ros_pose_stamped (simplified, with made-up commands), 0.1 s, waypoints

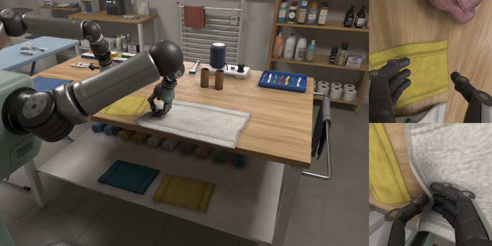R 589 -281 862, 3 43 -90, 0 -90 -43, 4, tips 0 -11 142, 23 9 145, 0 11 145, -23 10 145. L 633 -48 915, 30 0 -95, 95 1 30, 76, tips 0 48 145, 23 -46 147, 0 -46 147, -23 -46 147. Camera -398 -818 1466, 80 32 -51, 37 -93 -1
right_pose: {position: {x: 0.5893, y: -0.2809, z: 0.8623}, orientation: {x: -0.976, y: 0.001, z: -0.014, w: 0.218}}
right_gripper: {position: 0.0041}
right_thumb: {thumb_x: 0.0000, thumb_y: -0.0106, thumb_z: 0.1425}
right_index: {index_x: 0.0230, index_y: 0.0093, index_z: 0.1447}
right_middle: {middle_x: 0.0000, middle_y: 0.0112, middle_z: 0.1449}
right_ring: {ring_x: -0.0230, ring_y: 0.0096, ring_z: 0.1445}
left_pose: {position: {x: 0.6329, y: -0.0478, z: 0.9155}, orientation: {x: 0.694, y: 0.704, z: 0.108, w: 0.107}}
left_gripper: {position: 0.0757}
left_thumb: {thumb_x: 0.0000, thumb_y: 0.0478, thumb_z: 0.1451}
left_index: {index_x: 0.0230, index_y: -0.0458, index_z: 0.1466}
left_middle: {middle_x: 0.0000, middle_y: -0.0456, middle_z: 0.1468}
left_ring: {ring_x: -0.0230, ring_y: -0.0457, ring_z: 0.1468}

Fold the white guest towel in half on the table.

right_pose: {position: {x: 0.5893, y: -0.2882, z: 0.8654}, orientation: {x: -0.970, y: 0.034, z: -0.019, w: 0.238}}
right_gripper: {position: 0.0003}
right_thumb: {thumb_x: 0.0000, thumb_y: -0.0081, thumb_z: 0.1415}
right_middle: {middle_x: 0.0000, middle_y: 0.0102, middle_z: 0.1455}
right_ring: {ring_x: -0.0230, ring_y: 0.0099, ring_z: 0.1448}
left_pose: {position: {x: 0.6326, y: -0.0478, z: 0.9154}, orientation: {x: 0.694, y: 0.704, z: 0.108, w: 0.107}}
left_gripper: {position: 0.0755}
left_thumb: {thumb_x: 0.0000, thumb_y: 0.0475, thumb_z: 0.1451}
left_index: {index_x: 0.0230, index_y: -0.0454, index_z: 0.1468}
left_middle: {middle_x: 0.0000, middle_y: -0.0454, middle_z: 0.1468}
left_ring: {ring_x: -0.0230, ring_y: -0.0454, ring_z: 0.1468}
